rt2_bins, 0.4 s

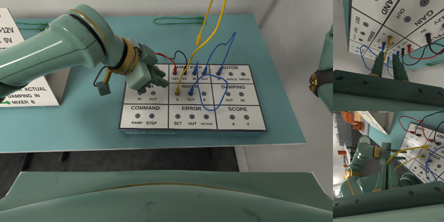R 461 -109 365, -12 80 -59, 49 -46 -74, 2. L 422 12 167, 20 -57 -80, 94 33 0, 21. Base. Head 0 66. Camera 178 0 501, 40 0 -91, 0 -100 0

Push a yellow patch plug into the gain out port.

0 128 128 128 128 128 128 255 155 115 190 127 128 127 205 128 128 128 128 128
